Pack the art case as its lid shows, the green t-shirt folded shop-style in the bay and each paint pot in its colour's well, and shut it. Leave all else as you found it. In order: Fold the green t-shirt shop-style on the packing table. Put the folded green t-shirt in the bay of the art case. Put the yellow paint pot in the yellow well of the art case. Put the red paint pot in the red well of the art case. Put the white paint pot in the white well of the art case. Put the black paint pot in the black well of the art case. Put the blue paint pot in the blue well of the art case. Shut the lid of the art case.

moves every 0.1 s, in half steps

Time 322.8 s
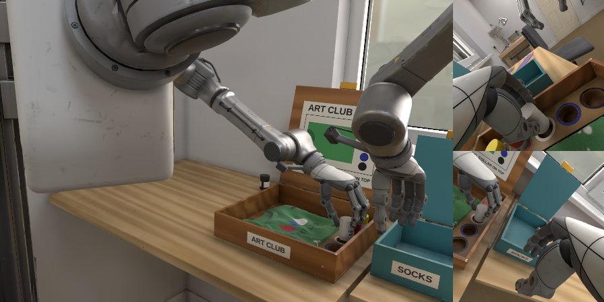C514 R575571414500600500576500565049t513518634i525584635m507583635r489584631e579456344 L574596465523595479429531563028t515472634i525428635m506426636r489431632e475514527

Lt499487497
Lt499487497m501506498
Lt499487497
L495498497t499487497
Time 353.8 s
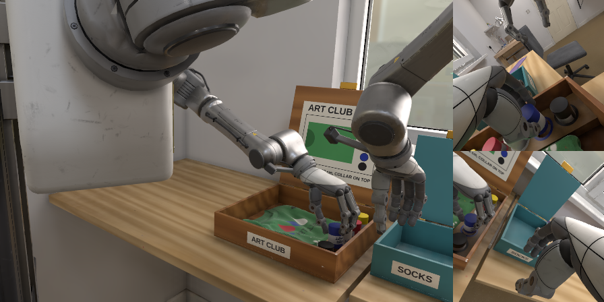C514 R575571414500600500576500565049t513518634i525584635m507583635r489584631e579456344 L565595455518595476428529563029t515473634i525429636m506426636r489434632e468521527

L500500500t499495499
Lt499495499
Lt499495499
Lt498495499
Lt499495499
L499498496t499495499i500502500
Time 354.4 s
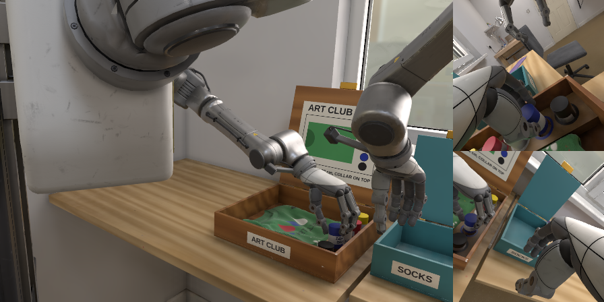C514 R575571414500600500576500565049t513518634i525584635m507583635r489584631e579456344 L565596455518595477428529563029t515473634i525429636m506426636r489434632e468521527

L498500494t499495499
L498500492t499495499
L498502494t499496499
L499504496t499496499i500501499m500502499
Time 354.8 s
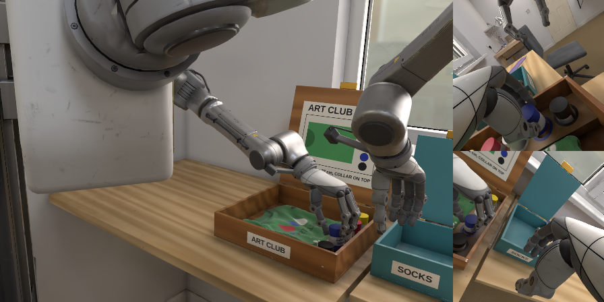C514 R575571414500600500576500565049t513518634i525584635m507583635r489584631e579456344 L565596455518595476428529563029t515473634i525429636m506426636r489434632e468522527

L499508498t499497499
L499510496t499496499
L499510496t500492499i500502500m500503500
L499512496t500488497i500504499m500503499
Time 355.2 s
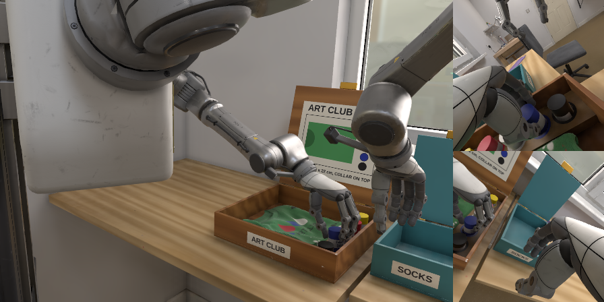C514 R575571414500600500576500565049t513518634i525584635m507583635r489584631e579456344 L565598455518595477428529563029t515474634i525430635m506427635r489434632e469523526

L499514496t500486497i499506499m500504499
L501512496t500487497
L501508496t500488498m500505499
L500508494t500488497m500504499
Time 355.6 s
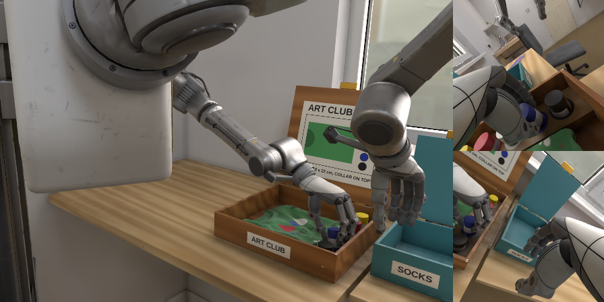C514 R575571414500600500576499565049t513518634i525584635m507583635r489584631e579456345 L564600455518595477428529563025t515472634i525433635m506428635r489434632e468524526

Lt499489497i500502499
Lt499491498i500500499m500502500
Lt499492499i500499500m500501500
Lt499489498
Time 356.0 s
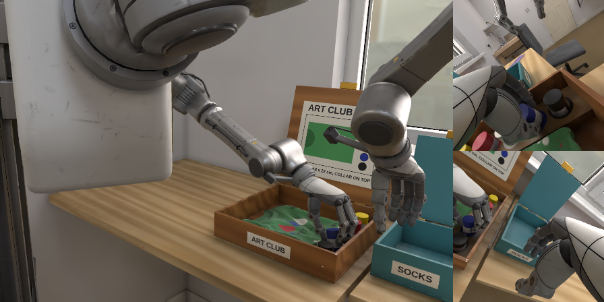C514 R575571414500600500576500565049t513518634i525584635m507583635r489584631e579456344 L564601455518596477428529563026t515474634i525433634m506429635r489434632e468525526

L503498495t500484497i500502500m500502499
L501496498t500486497i500504499
L501494496502500499500t499488497i500503499
L500494494508498498500t499491498i499501500m500502499
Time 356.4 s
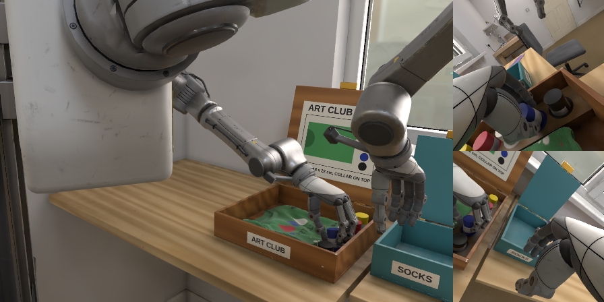C514 R575571414500600500576500565049t513518634i525584635m507583635r489584631e579456344 L564601455518596477428529563025t515472634i525433634m506428635r489434632e468525526

L500494492512498497500t499493499
L498496492512498497500t498494499i499500500m501501500
L500496492512498497500t498494499
L500496492512500497500t498495499i501500500m501500500
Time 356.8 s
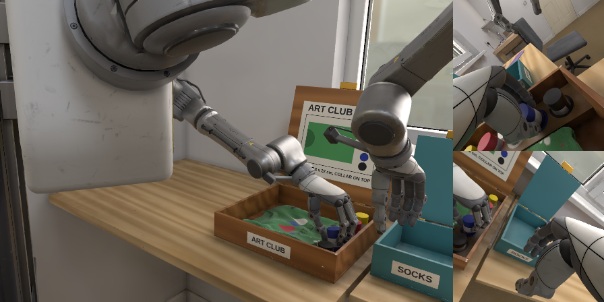C514 R575571414500600500576500565049t513518634i525584635m507583635r489584631e579456344 L564601455520597486427525564026t515473634i524432635m506428635r489434632e465530524

L498496492508500498500t499496499i501499500
Lt499497499
Lt499497499
Lt499497500
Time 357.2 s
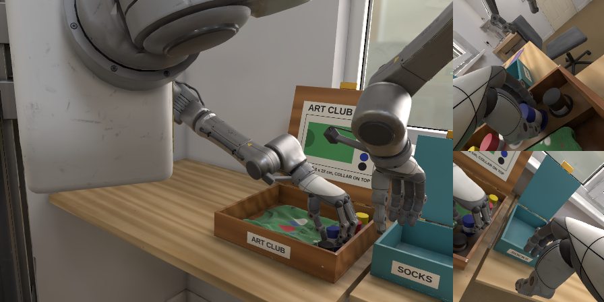C514 R575571414500600500576500565049t513518634i525584635m507583635r489584631e579456344 L564601455521597489427523564027t515474634i525431635m507428635r489434632e464532524

Lt500492499i499501500m500501500
Lt500488498i499503500
L499502496t500491498
L499504496t499494499i500501500
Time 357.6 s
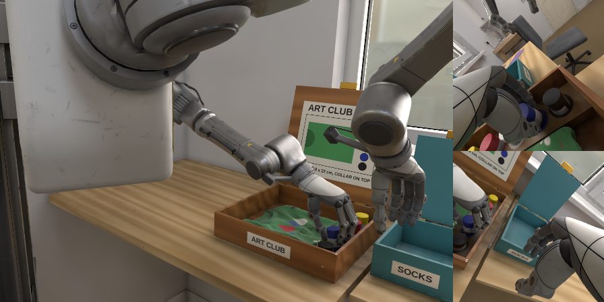C514 R575571414500600500576500565049t513518634i525584635m507583635r489584631e579456344 L564601455522597489427524564026t515472634i524432635m507428636r489434632e464532524

L499508496t499495499
L501508496t499496499i500499500m500501499
L501506496t499497499
L500504494t499497499m500499500
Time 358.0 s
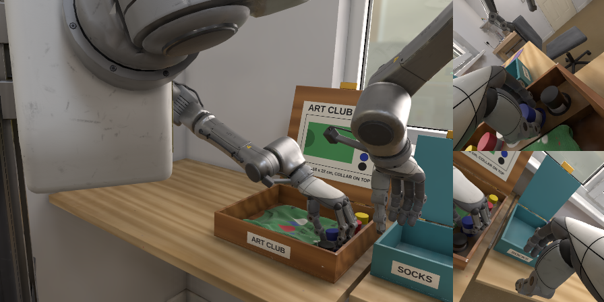C514 R575571414500600500576500565049t513518634i525584635m507583635r489584631e579456344 L564602455522597489427524564027t515474634i524431635m506428635r489434632e464533523

Lt499497499
Lt500497499m500499500
Lt500496499
L501502496t500493499i500501500
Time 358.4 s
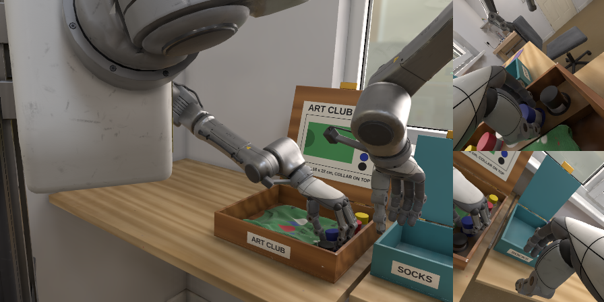C514 R575571414500600500576500565049t513518634i525584635m507583635r489584631e579456344 L564602455522597488427524564028t514474634i524431635m506429635r489434632e464533523

Lt500496500
Lt500501500i500499500m500499500
L499500496r500499500
Lt500501500i500498500m500499500
